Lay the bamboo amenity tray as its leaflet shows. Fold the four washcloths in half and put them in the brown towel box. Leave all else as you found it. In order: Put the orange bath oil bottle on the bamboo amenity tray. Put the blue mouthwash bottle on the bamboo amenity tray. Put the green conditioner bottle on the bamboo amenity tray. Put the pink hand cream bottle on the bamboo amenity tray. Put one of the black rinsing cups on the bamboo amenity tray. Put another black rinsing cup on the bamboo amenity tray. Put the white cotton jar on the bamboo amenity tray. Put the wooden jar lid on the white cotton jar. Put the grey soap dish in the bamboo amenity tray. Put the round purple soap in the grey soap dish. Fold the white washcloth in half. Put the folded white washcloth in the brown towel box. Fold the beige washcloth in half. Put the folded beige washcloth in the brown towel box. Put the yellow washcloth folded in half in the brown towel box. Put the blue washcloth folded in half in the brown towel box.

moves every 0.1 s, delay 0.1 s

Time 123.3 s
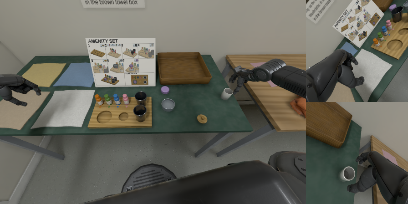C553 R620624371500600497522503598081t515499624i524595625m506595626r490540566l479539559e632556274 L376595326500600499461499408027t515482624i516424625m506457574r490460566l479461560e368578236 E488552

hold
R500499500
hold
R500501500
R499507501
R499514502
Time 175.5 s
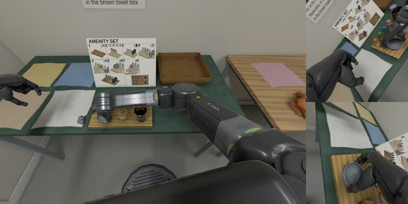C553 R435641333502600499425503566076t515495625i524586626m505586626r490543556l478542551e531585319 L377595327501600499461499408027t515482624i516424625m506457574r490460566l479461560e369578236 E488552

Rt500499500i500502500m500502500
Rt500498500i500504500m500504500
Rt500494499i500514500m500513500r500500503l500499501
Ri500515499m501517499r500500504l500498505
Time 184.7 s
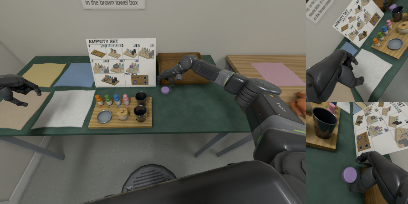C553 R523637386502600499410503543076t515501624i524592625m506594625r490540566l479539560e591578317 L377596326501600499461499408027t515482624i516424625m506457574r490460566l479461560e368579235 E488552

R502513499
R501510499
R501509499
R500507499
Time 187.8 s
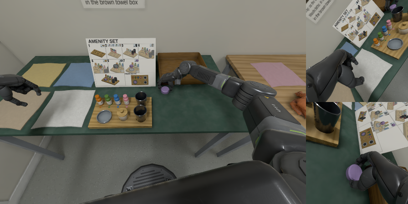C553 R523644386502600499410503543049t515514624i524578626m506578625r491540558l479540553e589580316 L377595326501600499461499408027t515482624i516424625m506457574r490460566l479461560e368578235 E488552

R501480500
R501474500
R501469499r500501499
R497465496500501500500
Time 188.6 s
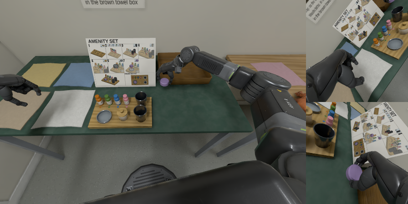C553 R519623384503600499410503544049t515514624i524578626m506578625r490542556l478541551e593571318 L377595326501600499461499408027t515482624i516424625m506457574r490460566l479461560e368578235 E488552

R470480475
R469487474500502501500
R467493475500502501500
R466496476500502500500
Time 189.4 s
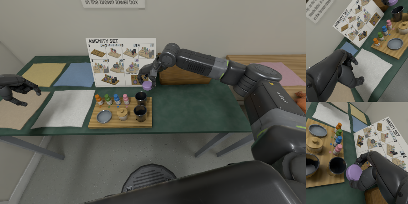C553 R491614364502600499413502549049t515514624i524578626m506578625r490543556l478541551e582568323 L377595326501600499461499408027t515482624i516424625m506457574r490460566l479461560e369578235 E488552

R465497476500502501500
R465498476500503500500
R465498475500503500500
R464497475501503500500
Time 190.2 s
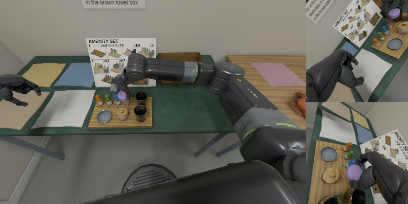C553 R461613345502600499417503555049t515514624i524578626m506578625r490543556l478541551e557569328 L377595326501600499461499408027t515482624i516424625m506457574r490460566l479461560e369578236 E488552

R465498478500503501500e463501499
R466499478500503500500
R466500479
R468508482501502500500
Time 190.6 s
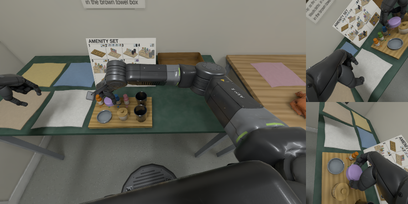C553 R448613338502600499419502558049t515514624i524578626m506578625r490543556l478541551e546569328 L377595326501600499461499408027t515482624i516424625m506457574r490460566l479461560e369578236 E488552

R472517485500502501500
R481524490500502501500
R489526496
R496525499
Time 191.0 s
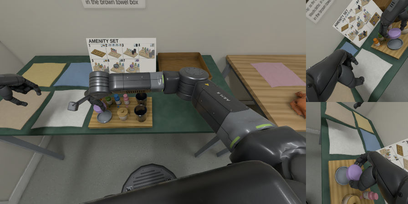C553 R437619332502600499420502560049t515514624i524578626m506578625r490543556l478541551e534573325 L377595326501600499461499408027t515482624i516424625m506457574r490460566l479461560e369578236 E488552

R500522501e497509496
R501519500
R501516501
R501513499
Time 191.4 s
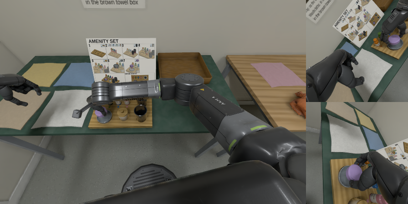C553 R435629332502600499421502561049t515514624i524578626m506578625r490543556l478541551e533578323 L377595327501600499461499408027t515482624i516424625m506457574r490460566l479461560e369578236 E488552

R502510499
R501504499
hold
hold
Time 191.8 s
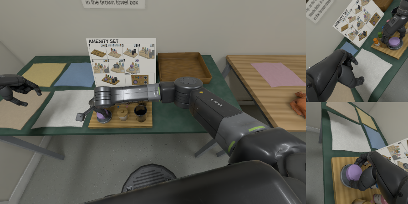C553 R435634332502600499421502561049t515514624i524578626m506578625r490543556l478541551e533580322 L377595327501600499461499408027t515482624i516424625m506457574r490460566l479461560e369578236 E488552

hold
R501500499
R501502499
R501504499
R502504499
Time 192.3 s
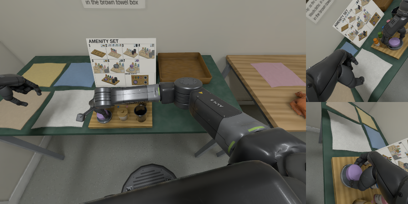C553 R435635332502600499421502561049t515514624i524578626m506578625r490543556l478541551e533581321 L377595327501600499461499408027t515482624i516424625m506457574r490460566l479461560e369578236 E488552

R502504499
R502503499
R501502500
R501502500
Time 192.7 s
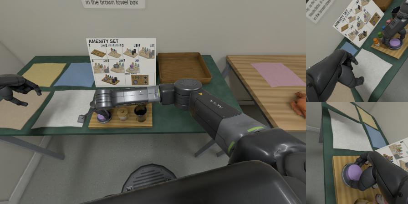C553 R435637332502600499421502561049t515514624i524578626m506578625r490543556l478541551e533582321 L377595327501600499461499408027t515482624i516424625m506457574r490460566l479461560e369578236 E488552

R501502499
hold
R501500499
hold
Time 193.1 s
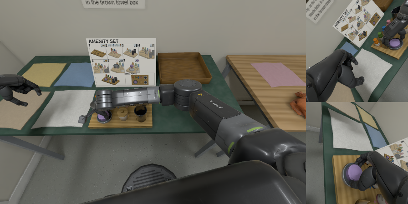C553 R435638332502600499421502561049t515514624i524578626m506578625r490543556l478541551e533582321 L377595327501600499461499408027t515482624i516424625m506457574r490460566l479461560e369578236 E488552

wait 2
Rt501509499i500495499m500496499
Rt500499500i500499500m500499500
Ri500501500m500501500
Rt500499500i500502500m500502500
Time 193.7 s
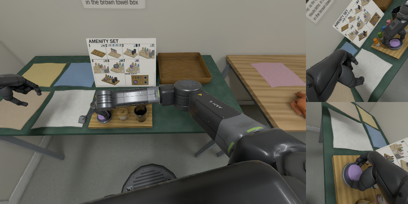C553 R435638332502600499421502561052t515511624i524578626m506579625r490543556l478541551e533582321 L377595327501600499461499408027t515482624i516424625m506457574r490460566l479461560e369578236 E488552

Rt500499500i500503500m500503500
Rt500498500i500503500m500503500
Rt500493500i500509500m500508500r500498504l500500502
Rt500494500l500499503
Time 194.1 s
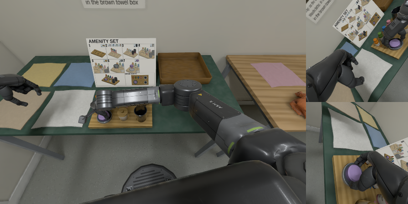C553 R435638332502600499421502561057t515510624i524581626m506582625r490543556l478541551e533582321 L377595327501600499461499408027t515482624i516424625m506457574r490460566l479461560e369578236 E488552

Rr500498507l501498506
Rr500500504
Rr500500504l500500503
Rl500500502
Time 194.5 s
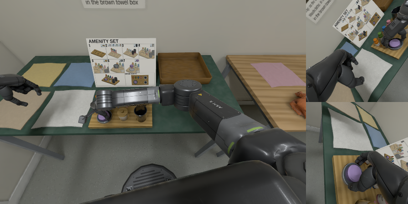C553 R435638332502600499421502561069t515505624i524589626m506588625r490541563l479540557e533582321 L377595327501600499461499408027t515482624i516424625m506457574r490460566l479461560e369578236 E488552

Rr500500502l500500502
Rr500500502
hold
R502498499r500499501l500500501
R501491499
R501481500
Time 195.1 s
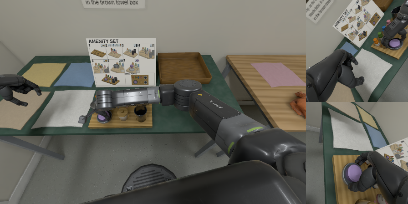C553 R435638332502600499421502561069t515504624i524589626m506588625r490541566l478539559e533582321 L377595327501600499461499408027t515482624i516424625m506457574r490460566l479461560e369578236 E488552

R500471500
R501465501e497480507
R501461500500501500500e497477507
R501459502500503500500e496476506
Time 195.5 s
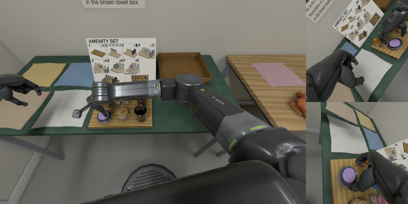C553 R435626333502600499421502561069t515504624i524589626m506588625r490540566l478539559e533577323 L377595327501600499461499408027t515482624i516424625m506457574r490460566l479461560e369578236 E488552

R500462506500508500500e491474504
R499469511500512500500e489471503
R498478514500514500500e488476501
R498483514500514500500e486486498
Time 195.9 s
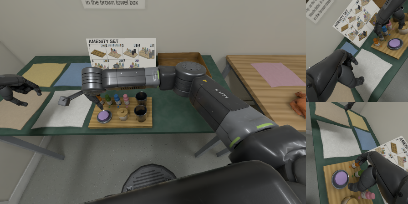C553 R434613336502600499429502570069t515504624i524589626m506588625r490540566l478539559e531567325 L377595327501600499461499408027t515482624i516424625m506457574r490460566l479461560e369579236 E488552

R499488512499513500500e488493497
R499490511500511500500
R500493509500509500500
R500495508500508500500
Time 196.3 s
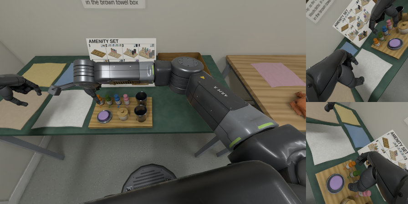C553 R433608341502600498442502581069t515504624i524589626m506588625r490540566l478539559e527563324 L377595327501600499461499408027t515482624i516424625m506457574r490460566l479461560e369578236 E488552

R500496505500506500500
R500497504501505500500
hold
hold
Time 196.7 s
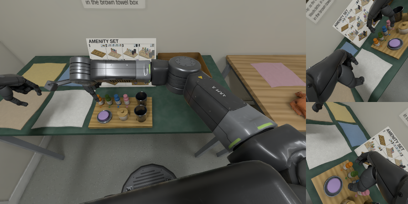C553 R433607343501600498449502586069t515504624i524589626m506588625r490540566l478539559e525562324 L377595327501600499461499408027t515482624i516424625m506457574r490460566l479461560e369579236 E488552

R501498499500500500500
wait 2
R502499499
L502498499
B500501500
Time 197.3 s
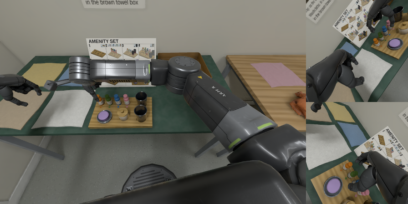C553 R433607343502600498449502586069t515504624i524589626m506588625r490540566l478539559e524562323 L377595327501600499461499408027t515482624i516424625m506457574r490460566l479461560e369578236 E488552

R503499500 L503499499 B500502500
R503499500 L503499499 B500502499
R504499500 L503499499 B500503499
R505499500 L504498500 B500504499
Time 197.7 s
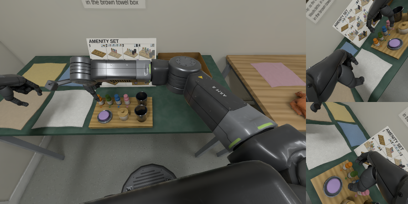C553 R434607343502600498449502586069t515504624i524589626m506588625r490540566l478539559e525562324 L378595326501600499461499408027t515482624i516424625m506457574r490460566l479461560e369579236 E488552

R505499500 L505498500 B500504500
R504499499 L505499500 B500504499
R505498499 L506499499 B500505499
R506498500 L507499499 B500505499
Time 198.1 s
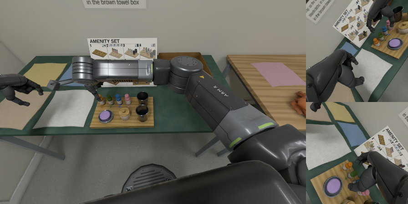C553 R435607344502600498449502586069t515504624i524589626m506588625r490540566l478539559e526562324 L379595327501600499461499408027t515482624i516424625m506457574r490460566l479461560e369579236 E488552

R506499500500499500500 L507498499500499500500 B500506499
R507499500 L507498500 B500506499
R508499500 L507499500 B500507499
R508499500 L508499500 B500507499
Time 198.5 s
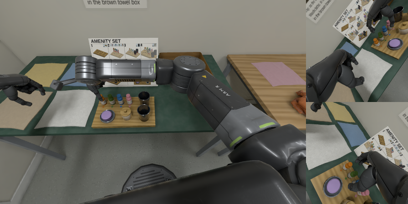C553 R437607344502600498449502586069t515504624i524589626m506588625r490540566l478539559e529562325 L381595327501600499462499407027t515482624i516424625m506457574r490460566l479461560e370579236 E488552

R508499500 L509499500 B500508498
R508499500 L509499500 B500509498
R509499501 L509498500 B500509498
R509499501500499500500 L509498499500499500500 B500509498
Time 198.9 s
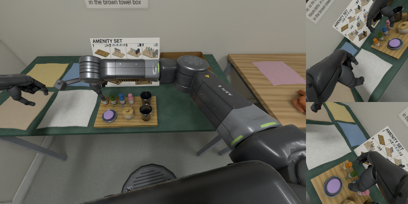C553 R440607344502600498449502586069t515504624i524589626m506588625r490540566l478539559e531562326 L384595327501600499462499407027t515482624i516424625m506457574r490460566l479461560e370580236 E488552

R510498501 L510498499 B500510498
R511498501 L511499500 B500510498
R510499500 L511499500 B500510498
R511499501 L512498500 B500511498
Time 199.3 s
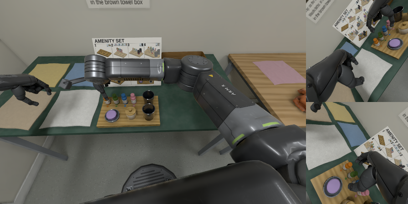C553 R443607345502600498448502585069t515504624i524589626m506588625r490540566l478539559e535563327 L388595327501600499463499407027t515482624i516424625m506457574r490460566l479461560e370580237 E488552

R511499501e510496503 L511498500500499500500 B500512498
R512499501500499500500e511496503 L511499500 B500512498
R512499501e510499502 L512499500 B499512498
R512498501 L513498500 B499513497
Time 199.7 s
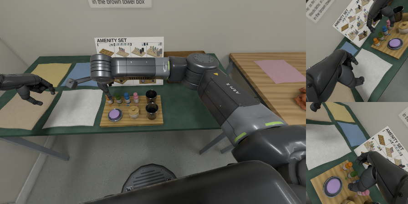C553 R448607346502600498447502585069t515504624i524589626m506588625r490540566l478539559e539562328 L392595327501600498464499407027t515482624i516424625m506457574r490460566l479461560e371581238 E488552

R513499501 L514499500 B500513497
R513499501500499500500 L514499500500499500500 B500514497
R513499502 L513499501 B500514498
R513499501 L513498500 B500514498
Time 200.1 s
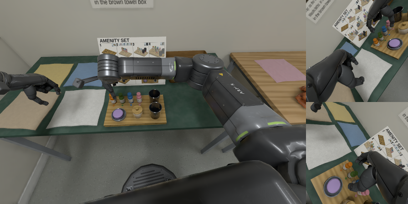C553 R452607346502600498446502584069t515504624i524589626m506588625r490540566l478539559e544563329 L397595328501600498465499407027t515482624i516424625m506457574r490460566l479461560e371582240 E488552

R514499501 L514499500 B500514497
R515499502500499500500 L515499501 B500515497
R514499502 L515499501500499500500 B500515497
R514499502 L515498500 B500516497
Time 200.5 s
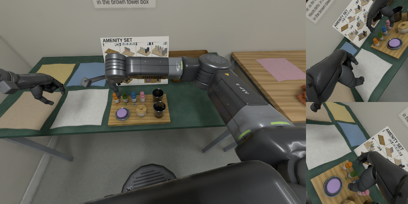C553 R458607347502600498446502584069t515504624i524589626m506588625r490540566l478539559e550563329 L403595328501600498465499406027t515482624i516424625m506457574r490460566l479461560e372583242 E488552

R514499502 L515499500 B500516497
R515498501500499500500 L515498501 B500516497
R515498502 L516499501501499500500 B500516497
R516499502 L517498501 B500516497
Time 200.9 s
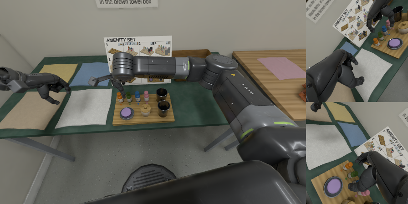C553 R463607348502600498445502583069t515504624i524589626m506588625r490540566l478539559e555563329 L408595329501600498466499406027t515482624i516424625m506457574r490460566l479461560e374584244 E488552

R516499503e514497500 L517499500500499500500 B500516497
R515499502500499500500 L516499501 B500517497
R516498503 L516499501 B500517496
R515499502 L516499501500499500500 B500517496
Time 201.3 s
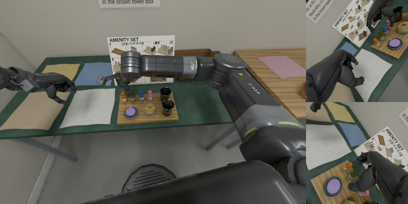C553 R468607350502600499444502583069t515504624i524589626m506588625r490540566l478539559e561563329 L414595329501600499467499406027t515482624i516424625m506457574r490460566l479461560e375585247 E488552

R516499502500499500500 L517498501 B500518497
R517499502 L517498501 B500518497
R516499502 L517499501 B500517497
R517499503 L517499501500499500500 B500517496
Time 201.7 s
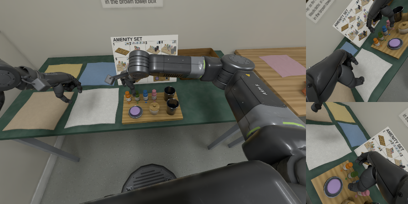C553 R475607351502600499443502582069t515504624i524589626m506588625r490540566l478539559e567563329 L420595330501600499468499405027t515482624i516424625m506457574r490460566l479461560e377587251 E488552

R517499503500499500500 L517499501 B500518496
R517499503 L517499501 B500518497
R516499503500499500500 L517498502501499500500 B500518497
R515499502 L517499501 B499517497
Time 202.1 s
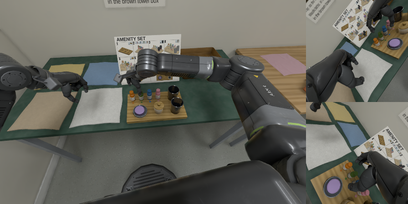C553 R481607352502600499443502582069t515504624i524589626m506588625r490540566l478539559e573563327 L427595331501600498469499405027t515482624i516424625m506457574r490460566l479461560e379588256 E488552

R517499503 L517499502500499501500 B499518496
R517499503500499500500e516497496 L517499501 B500518496
R516499503e515496496 L517498501500499500500 B500518496
R516499503 L517499502 B500518497
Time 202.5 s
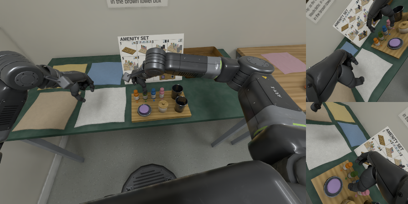C553 R487607354502600499442502581069t515504624i524589626m506588625r490540566l478539559e579563326 L433595332500600499470499405027t515482624i516424625m506457574r490460566l479461560e382589261 E488552

R516499503 L517499502 B500518497
R515499502500499500500 L516498501 B500517497
R516499503 L516499501500499500500 B500517497
R516499503 L516499501 B500517497
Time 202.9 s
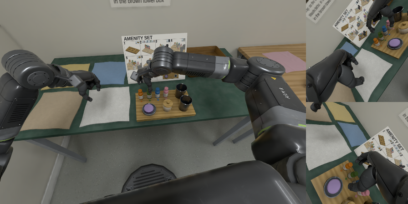C553 R494607355502600499441502581069t515504624i524589626m506588625r490540566l478539559e585562323 L440595333501600499471499404027t515482624i516424625m506457574r490460566l479461560e385590266 E488552

R516499503500499500500 L516499502 B500517496
R515499503 L516499502 B500518496
R514499503 L515499502500499500500 B500517497
R514499503 L515499501 B500517497
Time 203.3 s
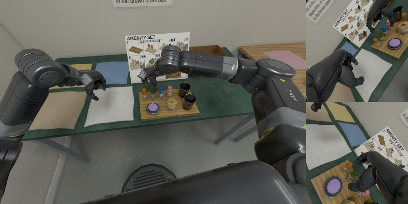C553 R499607357502600498440502580069t515504624i524589626m506588625r490540566l478539559e590562321 L445595334501600498471499404027t515482624i516424625m506457574r490460566l479461560e389590270 E488552

R515499503500499500500 L515499501 B500517497
R515499503 L515499501501499500500 B500516497
R514499502 L515499502 B500516497
R514499503500499500500 L515498502 B500516497
